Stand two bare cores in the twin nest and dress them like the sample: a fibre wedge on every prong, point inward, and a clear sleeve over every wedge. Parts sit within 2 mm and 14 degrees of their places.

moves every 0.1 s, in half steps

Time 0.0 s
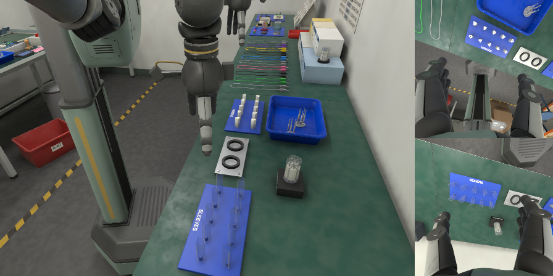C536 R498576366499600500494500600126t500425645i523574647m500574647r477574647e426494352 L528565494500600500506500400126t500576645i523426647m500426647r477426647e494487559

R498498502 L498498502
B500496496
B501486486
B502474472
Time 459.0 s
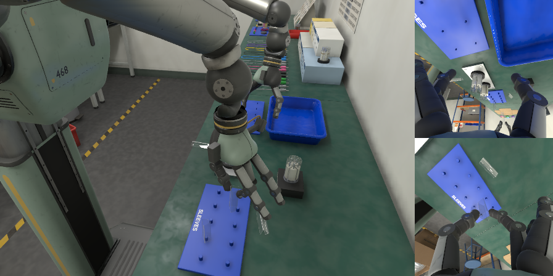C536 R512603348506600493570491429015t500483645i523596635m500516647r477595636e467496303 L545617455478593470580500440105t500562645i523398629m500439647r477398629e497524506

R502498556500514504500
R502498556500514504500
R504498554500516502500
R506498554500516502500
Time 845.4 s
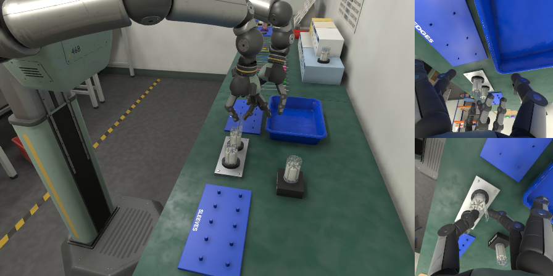C536 R526612434494600501594505534013t500483645i523593637m500514646r477590638e469520394 L550618462478593470580500440105t500562645i523398629m500439647r477398629e499529513

hold
R496498498
hold
hold
hold
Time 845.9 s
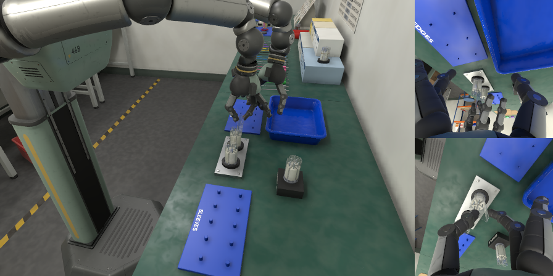C536 R526612434494600501594505534013t500483645i523593637m500514646r477590638e469520394 L550618462478593470580500440105t500562645i523398629m500439647r477398629e499529513

hold
hold
hold
hold
hold
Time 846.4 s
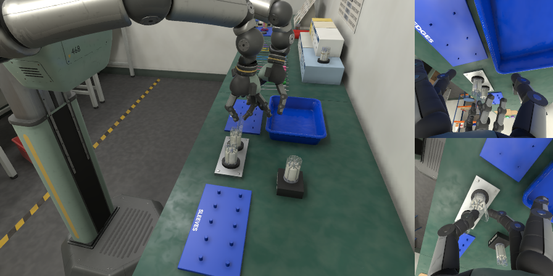C536 R526612434494600501594505534013t500483645i523593637m500514646r477590638e469520394 L550618462478593470580500440105t500562645i523398629m500439647r477398629e499529513

hold
hold
hold
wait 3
R496500498502500500500
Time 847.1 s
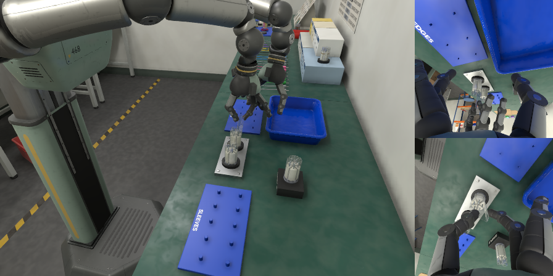C536 R526612434494600501594505534013t500483645i523593637m500514646r477590638e469520394 L550618462478593470580500440105t500562645i523398629m500439647r477398629e499529513

R496502496
hold
R496500498
hold
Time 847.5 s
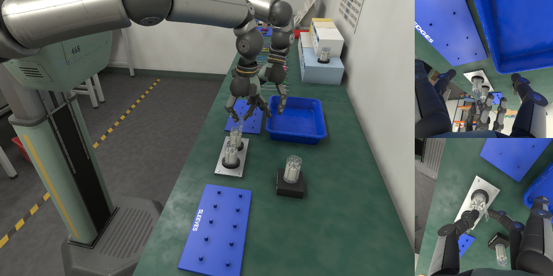C536 R526613433494600502594505535013t500483645i523593637m500514646r477590638e469520393 L550618461478593470580500440105t500562645i523398629m500439647r477398629e499529513

R496500498
R496500498
hold
hold
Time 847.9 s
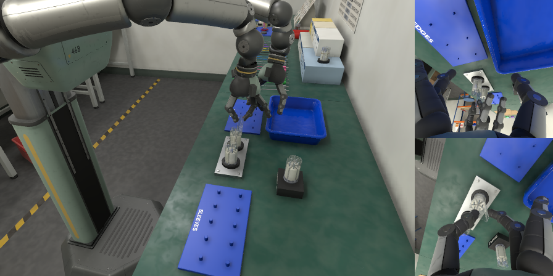C536 R526613433494600502594505535013t500483645i523593637m500514646r477590638e469520393 L550618461478593470580500440105t500562645i523398629m500439647r477398629e499529513

hold
hold
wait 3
R496498496504500498500
R494498496508500496500
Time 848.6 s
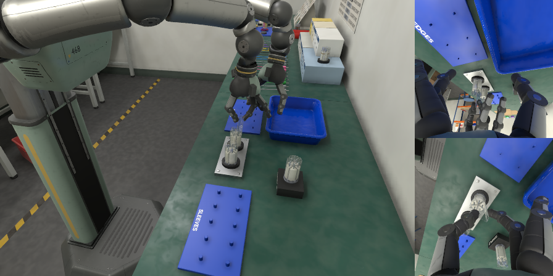C536 R526613433495600503594504535013t500483645i523593637m500514646r477590638e469520392 L550618462478593470580500440105t500562645i523398629m500439647r477398629e499529513

R494500494508498496500t500504499m500495499
R494500492508498496500
R492500494508498496500
R492500494508500494500
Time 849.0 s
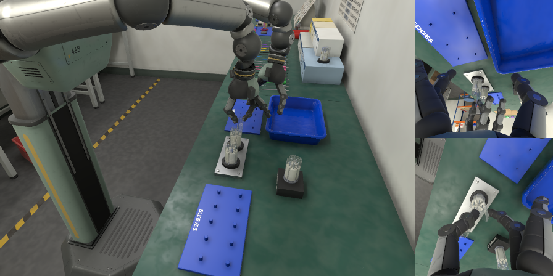C536 R525613432498600508593499536014t500483645i523593637m500514647r477590638e469520384 L550618461478593470580500440105t500562645i523398629m500439647r477398629e499529513

R494500494506500494500
R496500494506498496500
R496502494506498498500
R494504496506498498500
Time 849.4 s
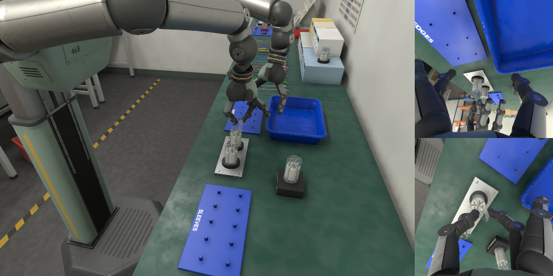C536 R525614432501599513593494536013t500483645i523593637m500514647r477590638e468520377 L550618462478593470580500440105t500562645i523398629m500439647r477398629e499529513

R494504496506498498500
R496502496506498498500
R496504498
R496506498
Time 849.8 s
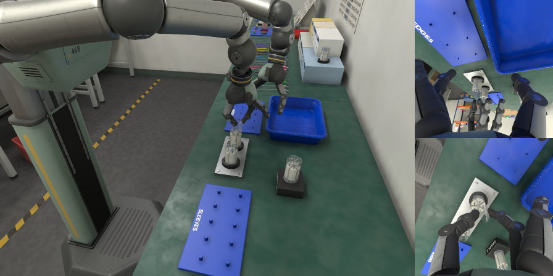C536 R525615431502599516592492537013t500483645i523593637m500514647r477590638e468522374 L550618461478593470580500440105t500562645i523398629m500439647r477398629e499529513

R498506500
R498504500
R496504500
R496506500500498498500
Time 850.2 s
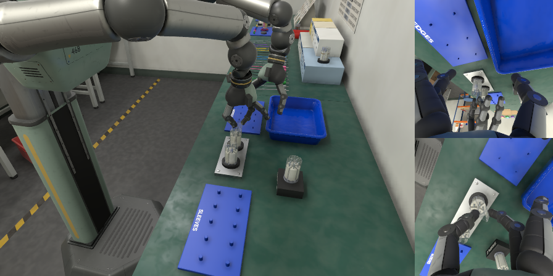C536 R524616432502599516592492537013t500483645i523593637m500514647r477590638e468522374 L550618462478593470580500440105t500562645i523398629m500439647r477398629e499529513

hold
hold
hold
hold
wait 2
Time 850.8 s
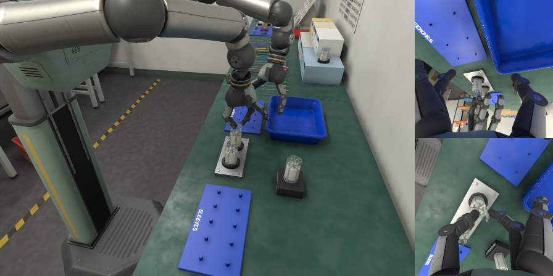C536 R524617432503599516592491538013t500483645i523593637m500514647r477590638e468523374 L550618462478593470580500440105t500562645i523398629m500439647r477398629e499529513

Rm500493498
hold
hold
hold
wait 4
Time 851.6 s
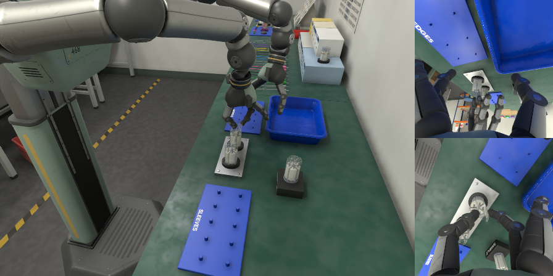C536 R524617432503599516592491538013t500483645i523593637m500514647r477590638e468523374 L550618462478593470580500440105t500562645i523398629m500439647r477398629e499529513

hold
hold
hold
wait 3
Rm500494498
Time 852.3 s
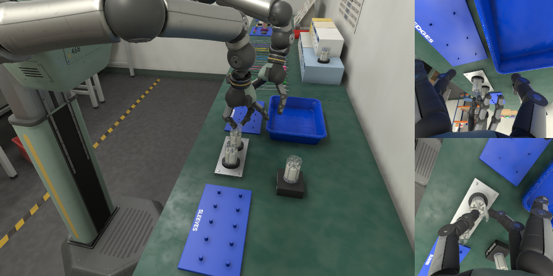C536 R524617432503599516592491538013t500483645i523593637m500514647r477590638e468523374 L550618462478593470580500440105t500562645i523398629m500439647r477398629e499529513

Rt500502499i500501499m500497499
Rt500499500i500501500m500501500
hold
Rt500499500i500501499m500501500
Rt500499500m500501500
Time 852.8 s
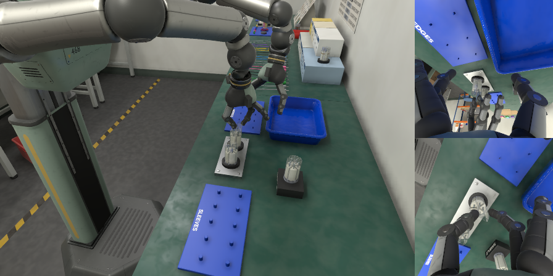C536 R524617432503599516592491538016t500482645i523593637m500515648r477590638e468523374 L550618462478593470580500440105t500562645i523398629m500439647r477398629e499529513

Rt500498500m500502500
Rt500495500i500502499m500506500r500502499
Ri500506496r500507495
Rt500498500i500507494m500504499r500509493
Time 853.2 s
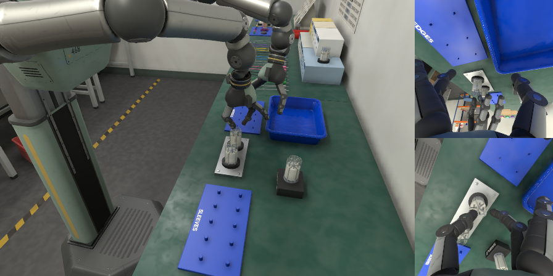C536 R524617432503599516592491538024t500478645i523595635m500520648r477593637e468523374 L550618462478593470580500440105t500562645i523398629m500439647r477398629e499529513

Ri500506495m500501499r500509493
hold
Rr500504497
Ri500503497
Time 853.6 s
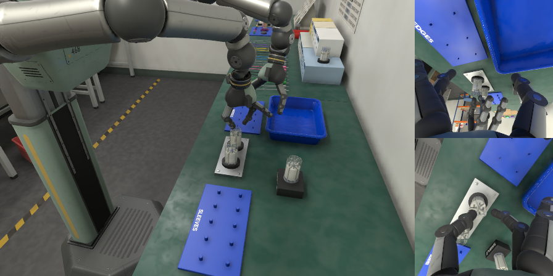C536 R524617432503599516592491538025t500477645i523600632m500521647r477601630e468523374 L550618462478593470580500440105t500562645i523398629m500439647r477398629e499529513

Ri500502498
hold
Ri500503497
hold
R498494498
R498490498i500504497
R498486498i500503498
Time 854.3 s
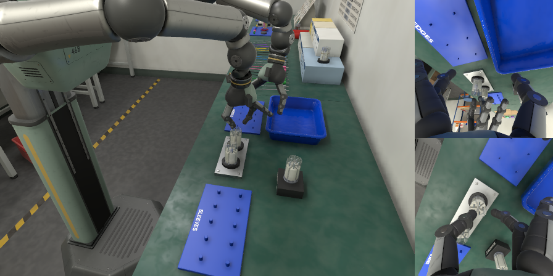C536 R525616432503599516592491538025t500478645i523600632m500521647r477602629e468522374 L550618462478593470580500440105t500562645i523398629m500439647r477398629e499529513

R496482496
R496478496
R496478498
R494484498
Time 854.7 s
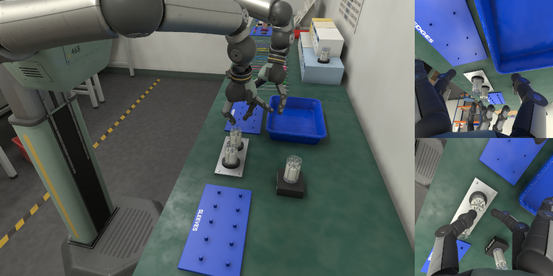C536 R524612431503599516592491538025t500478645i523601630m500521647r477602629e468520373 L550618461478593470580500440105t500562645i523398629m500439647r477398629e499529513

R494492498
hold
Ri500502498
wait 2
R494494498500496500500t500498500m500502500
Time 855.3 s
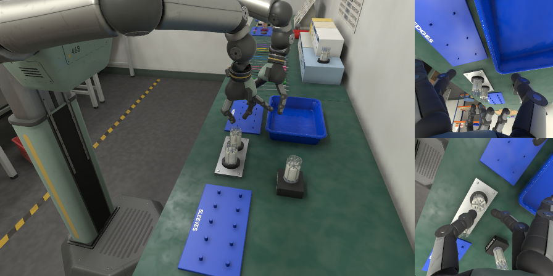C536 R524611431503599516592491538025t500478645i523601631m500521647r477602629e468520373 L550618462478593470580500440105t500562645i523398629m500439647r477398629e499529513

R488488498500492500500t500495500m500506500
R482482497500488500500t500491500m500509500
R476478497500484500500t500489500m500511500e498478494
R472480495500480500500t500488500m500511500
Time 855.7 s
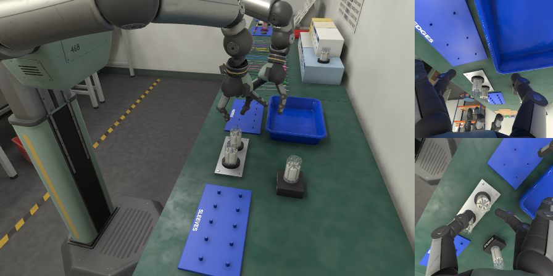C536 R520607431501599516587491548043t500469645i523601631m500530647r477602629e467516371 L550617461478593470580500440105t500562645i523398629m500439647r477398629e499529513

R472486495500478500500t500487500m500512500
R472494493500476500500t500487500m500512500
R474496491500474500500t500487500m500512500
R470500491500474500500t500487500m500512500
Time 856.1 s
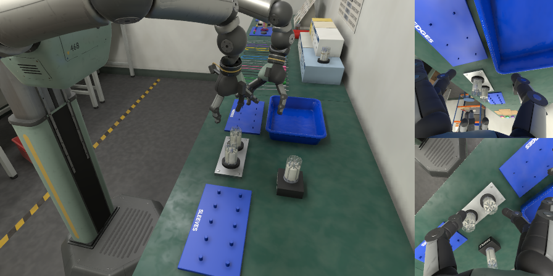C536 R515607430498599516577491563071t500455646i523601631m500544647r477602629e465513368 L550618461478593470580500440105t500562645i523398629m500439647r477398629e499528513

R466500491500474500500t500487500m500512500
R466500491500474500500t500487500m500512500
R470500493500476500500t500487499m500512499
R470498493500474500500t500486499m500512499
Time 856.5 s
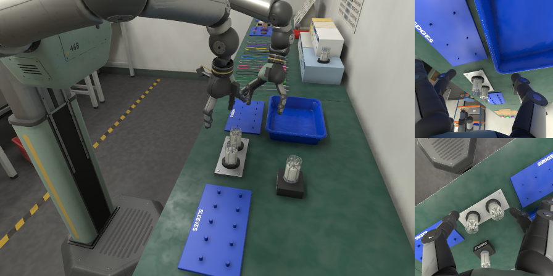C536 R509607428496599515565491576096t500443646i523601631m500556647r477602629e464512364 L550618461478593470580500440105t500562645i523398629m500439647r477398629e499528513

R468498491500474502500t500487499m500512499
R468500491500474502500t500487499m500512500
R468500491500474500500t500491500m500510500e494488494
R468500493500474500500t500495501
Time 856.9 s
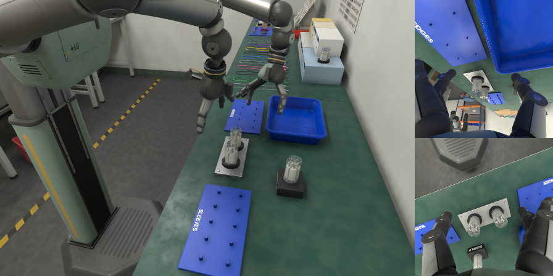C536 R501607427492599514546491588126t500427645i523601631m500573646r477602629e463510362 L550618461478593470580500440105t500562645i523398629m500439647r477398629e499528513

R470498495500476500500t500496500
R474498495500480500500
R480498495500486500500
R488498496500492500500
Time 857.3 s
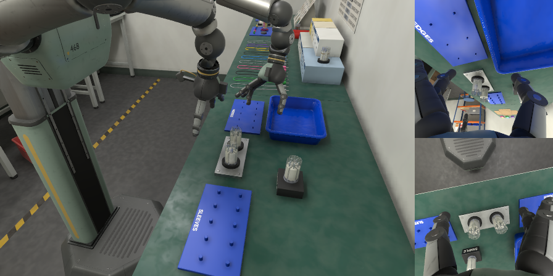C536 R497607426490599513534491594126t500425645i523601631m500574646r477602629e462508361 L550618461478593470580500440105t500562645i523398629m500439647r477398629e499528513

hold
hold
hold
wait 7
R488490496 L494490506
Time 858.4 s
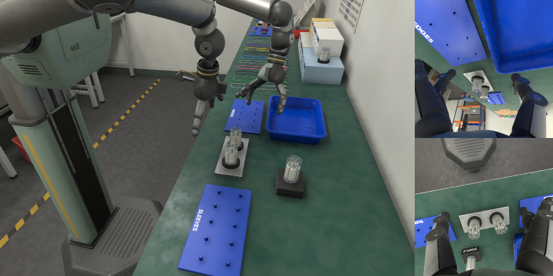C536 R497607426490599513533491594126t500424645i523601631m500574646r477602629e461508361 L550618461478593470580500440105t500562645i523398629m500439647r477398629e499528513

R480480491 L494478512
R469470485 L493466516
R461466481 L493458520
R457464480 L495456522e494466510
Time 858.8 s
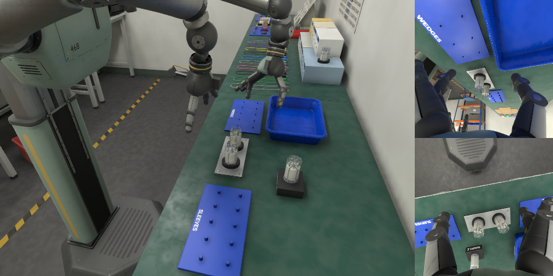C536 R491601423490599513533491594126t500424645i523601631m500574646r477602629e458505355 L549611465478593470580500440105t500562645i523398629m500439647r477398629e499525517

R457460480e475474471 L495456524
R457462478 L493456524
R461464477 L491458524
R465474481 L489470520e494476510
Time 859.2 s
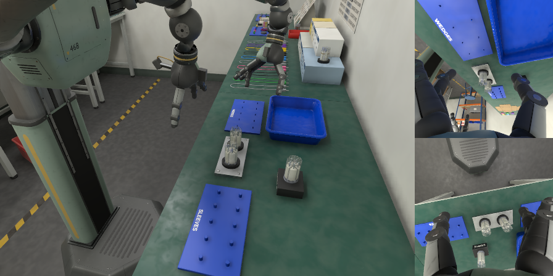C536 R483594419491599513533491594126t500424645i523601631m500574646r477602629e452499348 L549603470478593470580500440105t500562645i523398629m500439647r477398629e497517522

R474482489 L490478512
R484492495 L492488506
hold
hold
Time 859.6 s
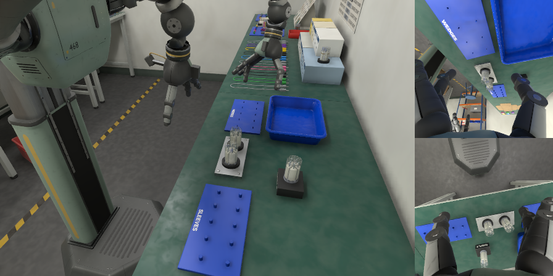C536 R479591417490599513533491594126t500424645i523601631m500574646r477602629e450498346 L547600472478593470580500440105t500562645i523398629m500439647r477398629e496514524

R498498500
hold
hold
hold
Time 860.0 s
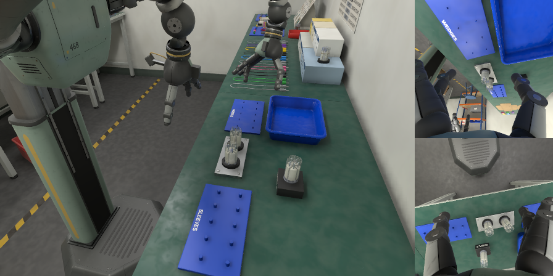C536 R479591417490599513533491594126t500424645i523601631m500574646r477602629e450498346 L548600472478593470580500440105t500562645i523398629m500439647r477398629e496514524

hold
hold
hold
hold
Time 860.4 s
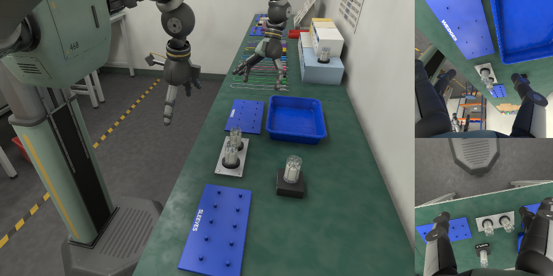C536 R479591417490599513533491594126t500424645i523601631m500574646r477602629e450498346 L548600472478593470580500440105t500562645i523398629m500439647r477398629e496514524

done
